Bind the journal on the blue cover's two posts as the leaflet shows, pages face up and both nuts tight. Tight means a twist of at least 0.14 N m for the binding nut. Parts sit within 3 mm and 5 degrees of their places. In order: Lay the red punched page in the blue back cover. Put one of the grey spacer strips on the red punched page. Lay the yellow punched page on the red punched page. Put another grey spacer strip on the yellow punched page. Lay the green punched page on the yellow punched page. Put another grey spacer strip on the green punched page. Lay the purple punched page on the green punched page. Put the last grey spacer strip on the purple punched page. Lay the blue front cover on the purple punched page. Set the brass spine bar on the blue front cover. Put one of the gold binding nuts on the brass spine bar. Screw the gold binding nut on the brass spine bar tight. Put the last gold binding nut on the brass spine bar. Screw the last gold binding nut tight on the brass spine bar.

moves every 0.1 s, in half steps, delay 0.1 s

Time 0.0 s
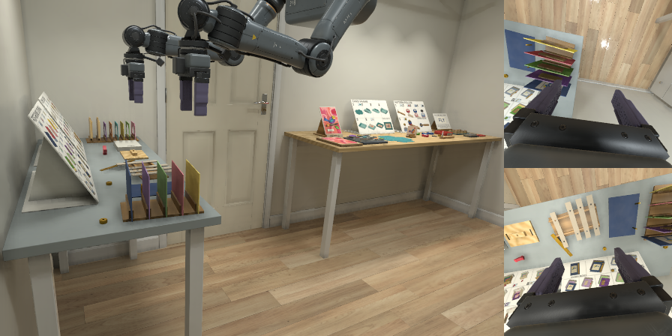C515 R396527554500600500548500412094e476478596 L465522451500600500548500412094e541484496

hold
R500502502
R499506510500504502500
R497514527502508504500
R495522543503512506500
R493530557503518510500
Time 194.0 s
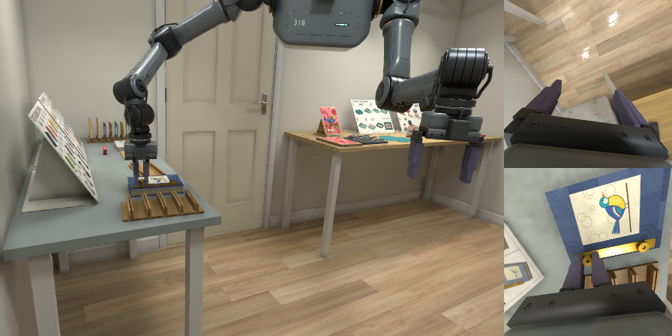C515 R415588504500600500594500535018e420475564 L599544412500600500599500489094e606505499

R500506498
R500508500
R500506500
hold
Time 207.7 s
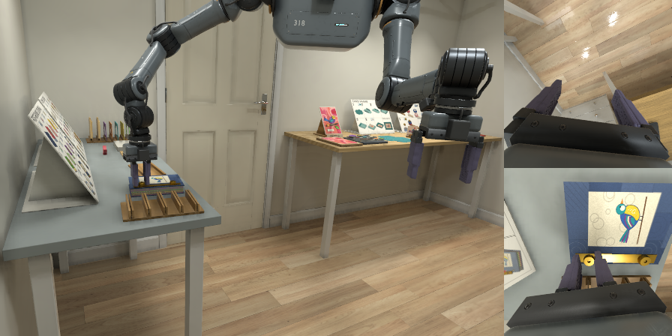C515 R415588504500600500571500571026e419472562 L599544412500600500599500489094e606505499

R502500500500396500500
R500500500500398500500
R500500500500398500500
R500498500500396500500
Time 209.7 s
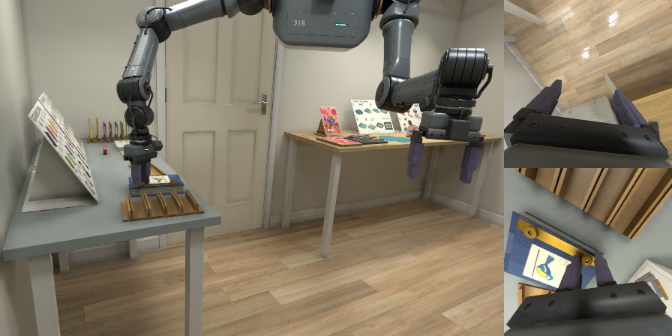C515 R415588504499600500454500411026e414462553 L599544412500600500599500489094e606505499

hold
R500500500500500500500
hold
hold
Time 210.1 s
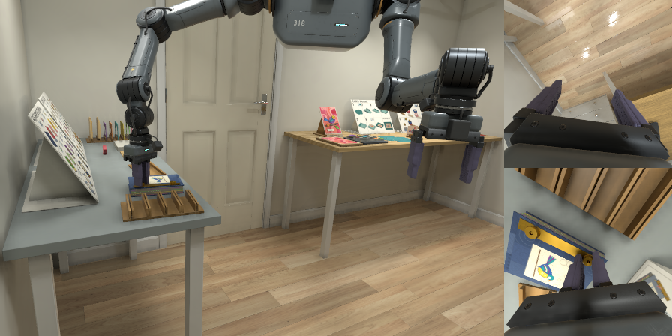C515 R415588504500600500454500411018e414462553 L599544412500600500599500489094e606505499

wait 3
R500498500500544500500
R500498500500588500500
R500500500500604500500
R500500500500604500500
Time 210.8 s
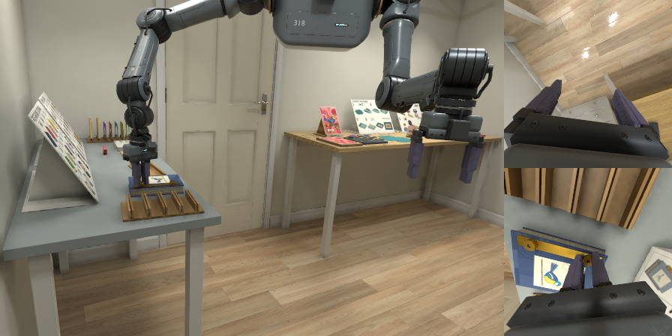C515 R415588504500600501421500438018e414463554 L599544412500600500599500489094e606505499

R500500500500604500500
R502500500500604500500
R502500500500604500500
R500498500500604500500
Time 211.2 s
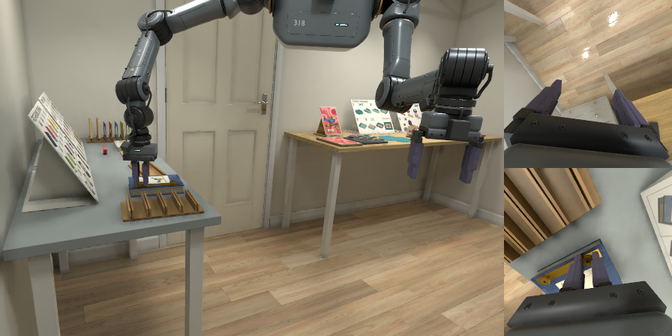C515 R415588504500600501401500513018e415465555 L599544412500600500599500489094e606505499

R498498500500604500500
R498500498500602500500
R498500498500604500500
R500498498500604502500
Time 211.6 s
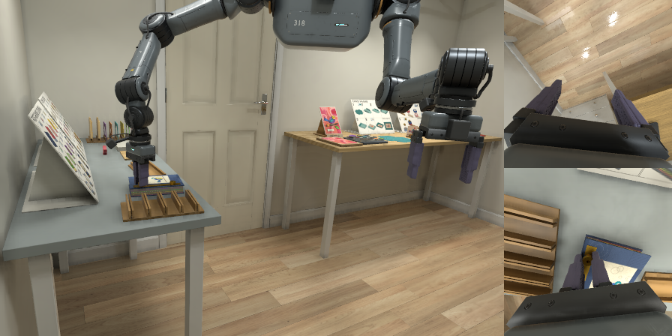C515 R415588504501600500440500580018e416467557 L599544412500600500599500489094e606505499

R500498500500604502500
R498500500500604500500
R498500500500604500500
R500500500500604500500
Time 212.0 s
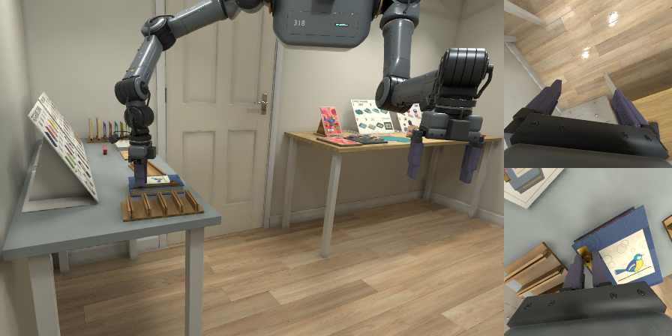C515 R415588504500600500515500599018e417469560 L599544412500600500599500489094e606505499

R502500500500604500500
R502500500500604500500e512522517
R500500500500604500500
R500500500500604500500
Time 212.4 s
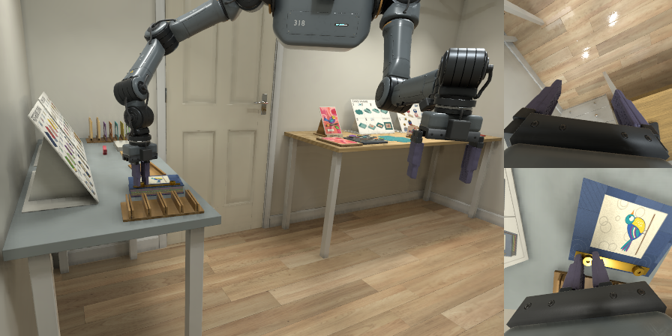C515 R415588504500600500581500558018e419474563 L599544412500600500599500489094e606505499

R500500500500604500500
R498500500500604500500
R498500500500604500500
R498500500500604500500
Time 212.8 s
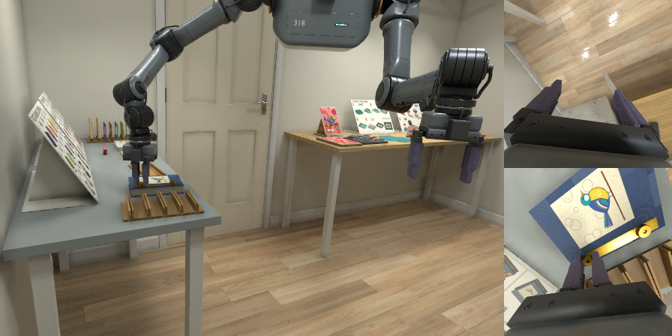C515 R415588504500600500599500483018e423479566 L599544412500600500599500489094e606505499

R500500500500604500500
R502500498500604500500
R502500500500604500500
R500500500500604502500
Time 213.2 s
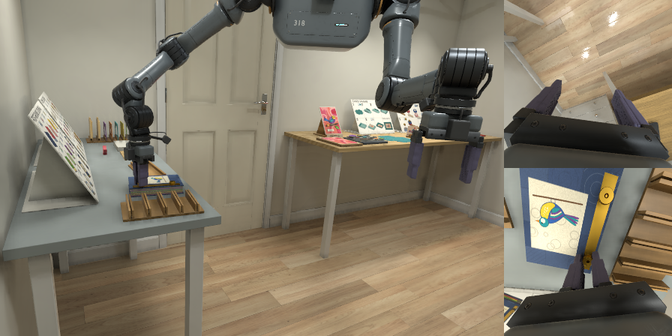C515 R415589504500600500557500418018e429486569 L599544412500600500599500489094e606505499

R498500500500604502500
R500500500500596500515
R500500500500558500508
R500500500500520500500
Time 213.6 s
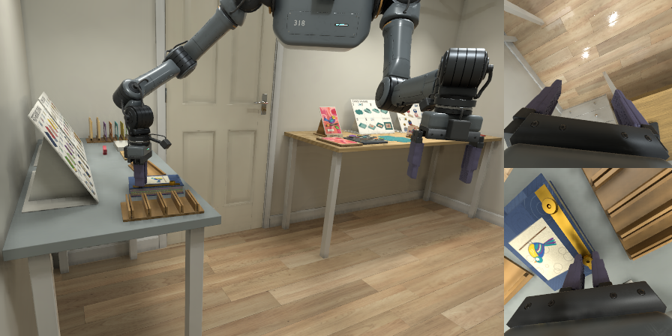C515 R415589505500600501487501401018e435492571 L599544412500600500599500489094e606505499

hold
hold
hold
R500500498498492500500
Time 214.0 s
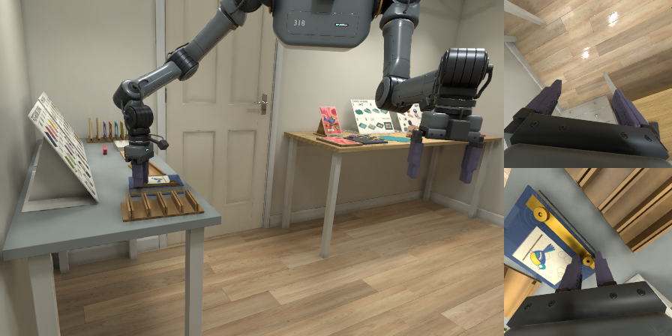C515 R415589505500600501484501401026e435492571 L599544412500600500599500489094e606505499

R500498498498456500500
R500498500500416500500
R500500502500398500500
R500500500500396500500
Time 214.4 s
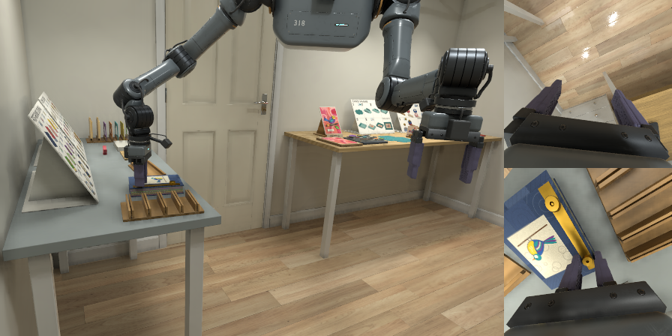C515 R415588504500600500526500404026e430487570 L599544412500600500599500489094e606505499

R500500502500396500500
R500498500500396500500
R500498500500396500500
R500500500500398500500
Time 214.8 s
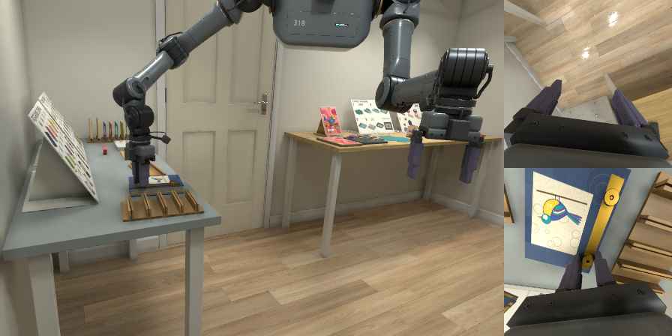C515 R415588505500600500588500452026e424480567 L599544412500600500599500489094e606505499

R500500500500398500500
R500500500500396500500
R498500500500396500500
R500500500500396500500
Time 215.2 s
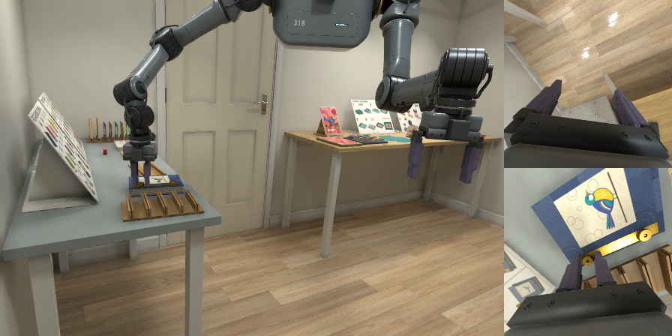C515 R415588505500600500596500528026e420474564 L599544412500600500599500489094e606505499

R500500500500396500500
R500500498500396500500
R500500498500396500500
R500500500500396500500
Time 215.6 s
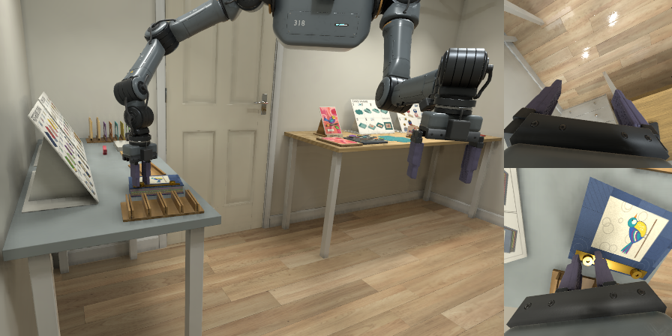C515 R415589504500600500547500588026e417470560 L599544412500600500599500489094e606505499

R502500500500396500500
R502500500500396500500
R502500500500398500500
R500500502500398500500
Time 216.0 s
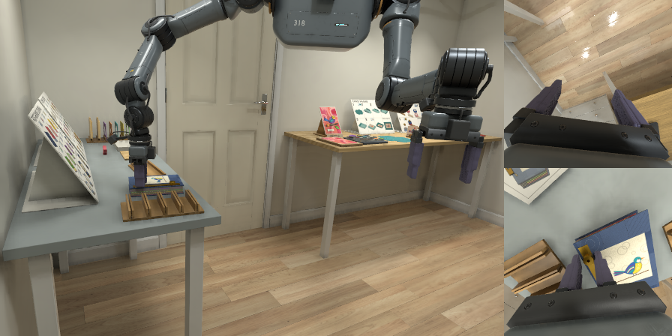C515 R415589504500600500469500595026e416467558 L599544412500600500599500489094e606505499

R498498502500396500500
R498498500500396500500
R500500498500396500500
R502500498500396500500
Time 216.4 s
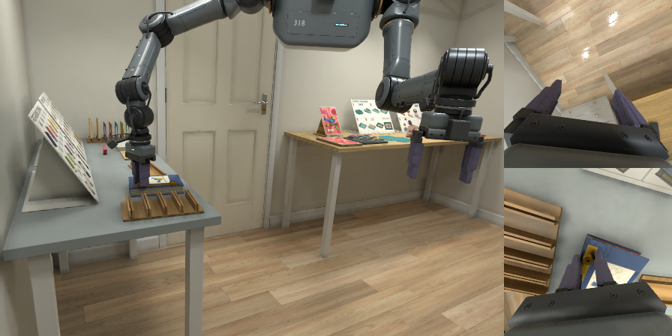C515 R415588504500600500411500545026e415465556 L599544412500600500599500489094e606505499

R500500500500396500500
R498500500500396500500
R500500500500396500500
R502498500500396500500
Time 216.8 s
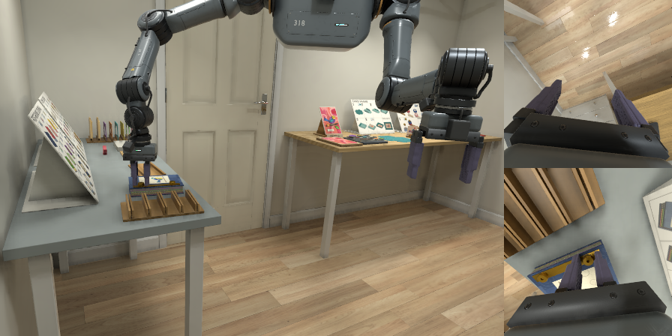C515 R415588504499600500405500468026e414463554 L599544412500600500599500489094e606505499

R500498500500396500500
R500500500500404500500
R500500502500442500500
R500500502500480500500
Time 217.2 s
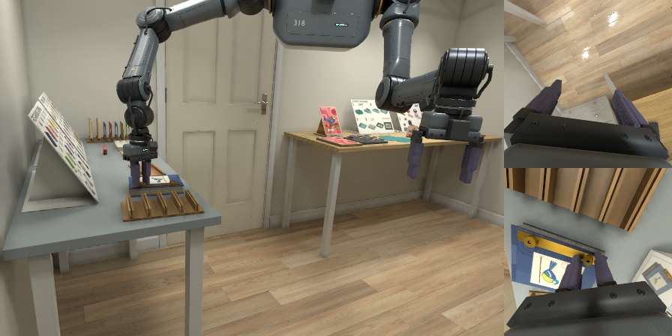C515 R415588504499600500451500413026e414462553 L599544412500600500599500489094e606505499

R498500500
R500500498500500500474
hold
R500500500
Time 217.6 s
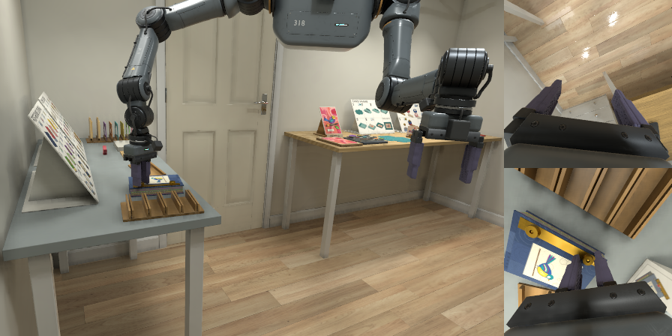C515 R415588504499600500454500411026e414462553 L599544412500600500599500489094e606505499

hold
hold
hold
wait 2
R500500500500544500500
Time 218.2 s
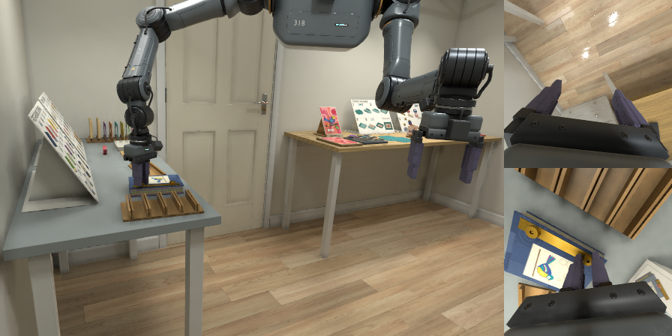C515 R415588504499600500454500411018e414462553 L599544412500600500599500489094e606505499

R500500500500588500500
R500500500500604500500
R500500500500604498500
R500500500500604498500
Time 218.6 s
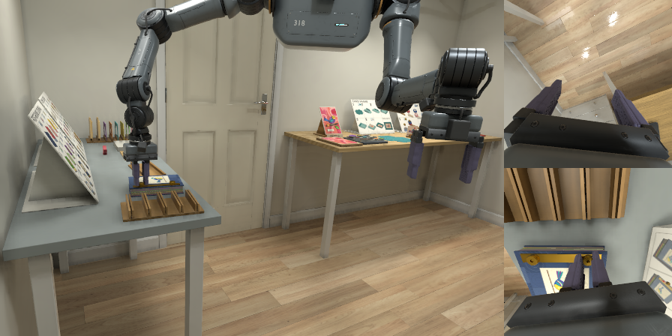C515 R415588504500600500407500464018e414463554 L599544412500600500599500489094e606505499

R500500500500604500500
R502500500500604500500
R502500500500604500500
R502500500500604500500
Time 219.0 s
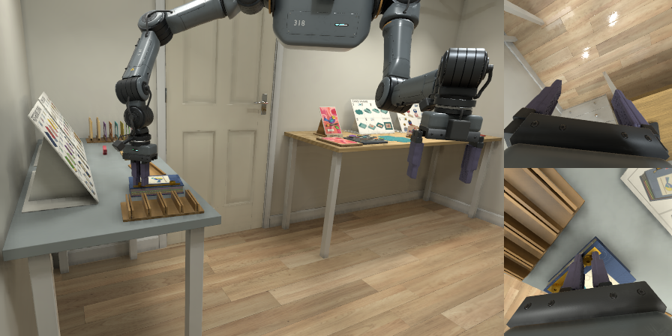C515 R415588504500600500409500542018e415465556 L599544412500600500599500489094e606505499

R502500500500604500500
R500500500500604500500
R500500500500604500500
R500500498500604500500
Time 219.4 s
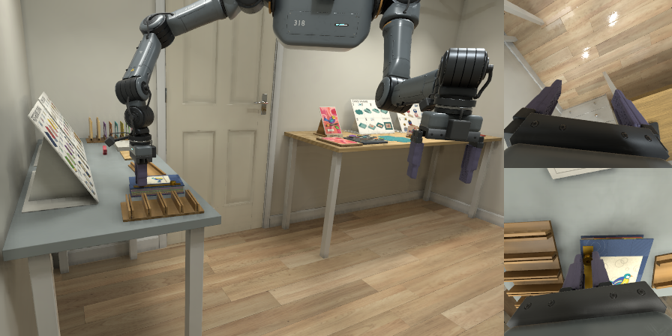C515 R415588504500600500466500594018e416467558 L599544412500600500599500489094e606505499

R500500498500604500500
R500500498500604500500
R500502498500604500500
R500502498500604500500
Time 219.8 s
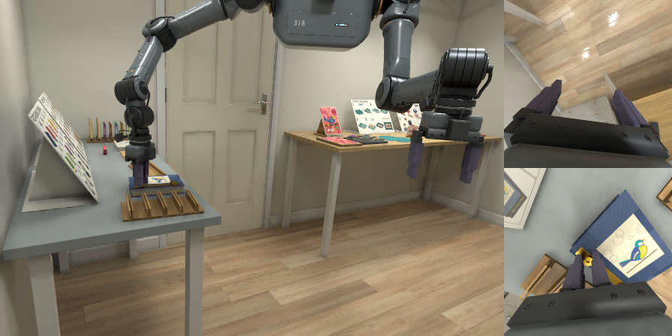C515 R415588504500600500543500590018e417470560 L599544412500600500599500489094e606505499

R500502498500604500500e514524516
R500502498498604500500
R500502500498604500500
R500502500500604500500
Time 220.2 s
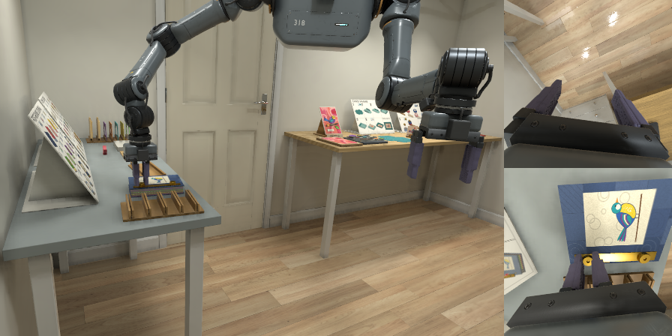C515 R415588504500600499595500532018e420474563 L599544412500600500599500489094e606505499

R500502500500604500500
R500502500500604500500
R500502500500604500500
R500502500500604500500
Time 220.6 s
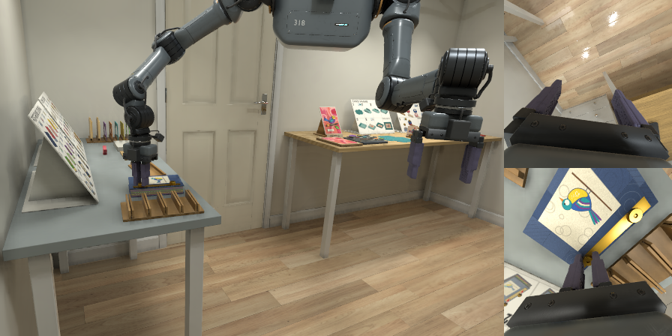C515 R415588504500600500589500455018e424480567 L599544412500600500599500489094e606505499

R500500500500604500500
R498500500500604500500
R500500500500604500500
R500500498500604500500
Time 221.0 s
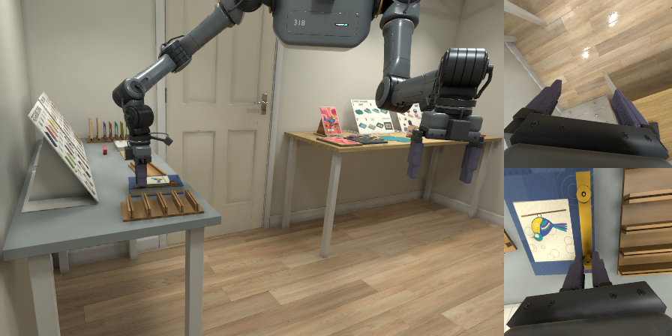C515 R415588504500600500530500405018e430487569 L599544412500600500599500489094e606505499

R500500498500596500514
R500500498500558502508
R500500500500520502500
hold
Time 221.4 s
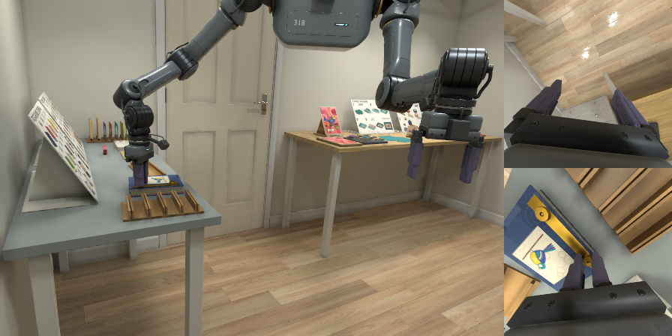C515 R415588504499600501484501401018e435492570 L599544412500600500599500489094e606505499

hold
hold
R500500498498492500500
R500500500498456500500
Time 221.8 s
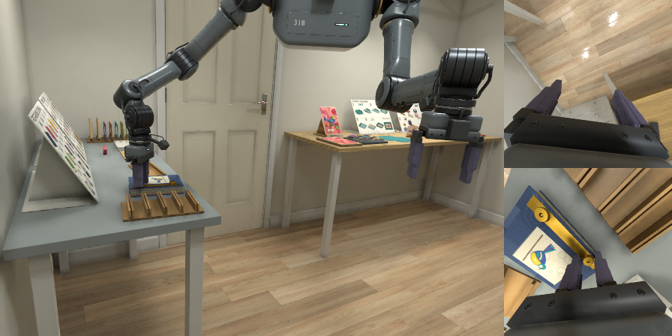C515 R415588504499600500486500401026e434492571 L599544412500600500599500489094e606505499

R500500502500416500500
R500500500502398500500
R500500500500396500500
R500500500500398498500
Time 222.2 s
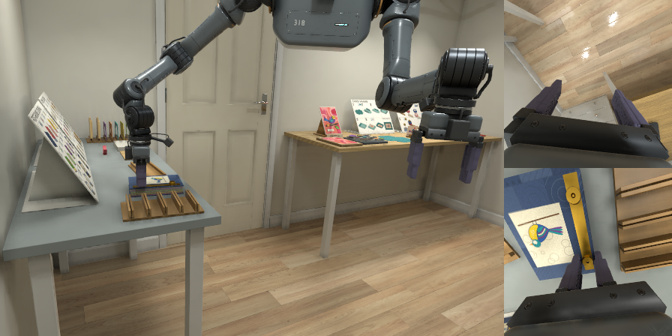C515 R415589504499600500554500416026e428485569 L599544412500600500599500489094e606505499

R500500502502398500500
R500498498500396500500
R500500502500396500500
R498500502500396500500
